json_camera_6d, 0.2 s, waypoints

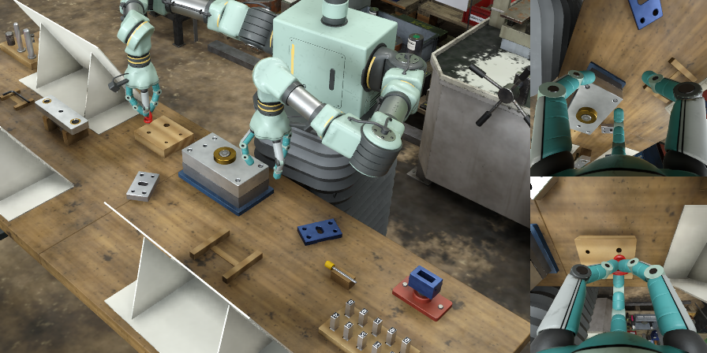R -328 -181 2026, 0 78 63, -28 -60 75, 5, tips 0 -8 145, 7 3 145, -14 8 146. L 12 -35 1758, 0 78 62, 35 59 -73, 76, tips 0 46 147, 40 -23 147, -40 -23 147. Camera 1243, 1 -78 -63
{"right": {"position": [-0.328, -0.181, 2.026], "rotation": [-0.960, 0.174, -0.218, -0.278, -0.602, 0.748], "gripper": 0.005, "thumb": [0.000, -0.008, 0.145], "index": [0.007, 0.003, 0.145], "middle": [-0.014, 0.008, 0.146]}, "left": {"position": [0.012, -0.035, 1.758], "rotation": [0.938, -0.213, 0.273, 0.346, 0.587, -0.732], "gripper": 0.076, "thumb": [0.000, 0.046, 0.147], "index": [0.040, -0.023, 0.147], "middle": [-0.040, -0.023, 0.147]}}

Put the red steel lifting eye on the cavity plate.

{"right": {"position": [-0.328, -0.181, 2.026], "rotation": [-0.960, 0.174, -0.217, -0.278, -0.602, 0.748], "gripper": 0.000, "thumb": [0.000, -0.001, 0.141], "index": [-0.003, 0.002, 0.140], "middle": [0.000, -0.002, 0.137]}, "left": {"position": [0.011, -0.034, 1.758], "rotation": [0.938, -0.213, 0.273, 0.346, 0.596, -0.725], "gripper": 0.077, "thumb": [0.000, 0.045, 0.147], "index": [0.040, -0.024, 0.147], "middle": [-0.041, -0.023, 0.147]}}
